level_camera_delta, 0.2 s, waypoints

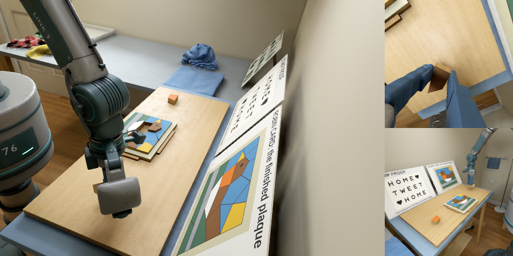R -142 472 384, 0 100 0, 41 0 -91, 34. Camera 554, 5 58 81, 100 -9 0

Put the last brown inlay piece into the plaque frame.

R503500545500488500498
